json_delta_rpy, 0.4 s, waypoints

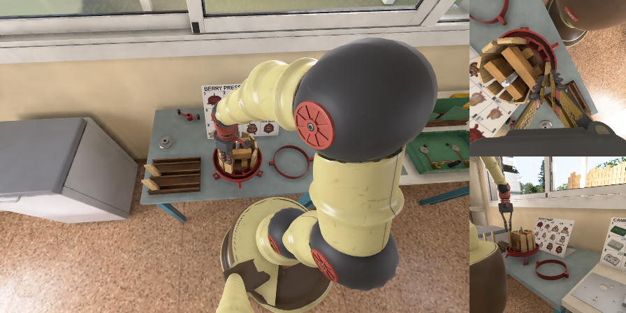R 395 48 991, 0 0 -100, -67 74 0, 10. Base. Camera 34 168 1706, 44 -18 -88, -38 -93 0

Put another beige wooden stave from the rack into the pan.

{"arm": {"position": {"x": 2.1, "y": -2.1, "z": -4.6}, "rotation": {"roll": 0.0, "pitch": 0.0, "yaw": -0.5}, "grip": 0.00}, "base": {"forward": 0.1, "left": -0.1, "turn_left": 0.0}}
